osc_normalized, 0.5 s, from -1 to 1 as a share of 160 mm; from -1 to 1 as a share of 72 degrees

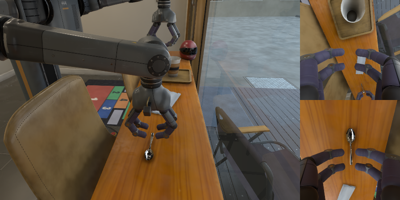R 554 -431 47, 0 0 -100, -100 0 0, 26, tips 22 -22 156, 22 23 156, -22 23 156, -22 -23 156. L 565 57 217, 1 0 -100, 95 -32 1, 26, tips 22 22 156, 22 -23 156, -22 -23 156, -22 22 156. Camera 607 -899 436, -11 87 -49, 99 11 -2

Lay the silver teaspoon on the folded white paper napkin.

[-0.018, 0.029, -0.262, 0.000, 0.000, 0.000, 0.75, 0.000, 0.015, 0.001, 0.000, -0.028, -0.005, 0.000, -0.030, -0.005, 0.000, 0.026, -0.002, 0.000, 0.000, 0.000, 0.000, 0.000, 0.000, 0.65, 0.000, 0.000, 0.000, 0.000, 0.000, 0.000, 0.000, 0.000, 0.000, 0.000, 0.000, 0.000]
